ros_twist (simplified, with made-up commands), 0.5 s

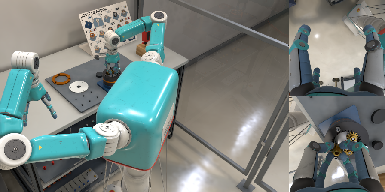R 303 -361 985, 0 0 -100, -14 -99 0, 20, tips 0 -17 123, 17 0 122, 0 17 123, -17 0 122. L 322 270 1204, 0 0 -100, 0 -100 0, 126, tips 0 73 123, 73 0 123, 0 -73 123, -73 0 123. Base. Camera -266 888 1947, 21 -74 -64, -94 -33 6

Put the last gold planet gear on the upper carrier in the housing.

right_twist: {linear: {x: 0.002, y: 0.002, z: -0.009}, angular: {x: 0.01, y: 0.01, z: -0.02}}
right_gripper: {position: 0.006}
right_thumb: {thumb_x: 0.000, thumb_y: 0.000, thumb_z: 0.000}
right_index: {index_x: 0.000, index_y: 0.000, index_z: 0.000}
right_middle: {middle_x: 0.000, middle_y: 0.000, middle_z: 0.000}
right_ring: {ring_x: 0.000, ring_y: 0.000, ring_z: 0.000}
left_twist: {linear: {x: 0.000, y: 0.000, z: 0.000}, angular: {x: 0.00, y: 0.00, z: 0.00}}
left_gripper: {position: 0.126}
left_thumb: {thumb_x: 0.000, thumb_y: 0.000, thumb_z: 0.000}
left_index: {index_x: 0.000, index_y: 0.000, index_z: 0.000}
left_middle: {middle_x: 0.000, middle_y: 0.000, middle_z: 0.000}
left_ring: {ring_x: 0.000, ring_y: 0.000, ring_z: 0.000}
cmd_vel: {linear: {x: 0.000, y: 0.000}, angular: {z: 0.000}}
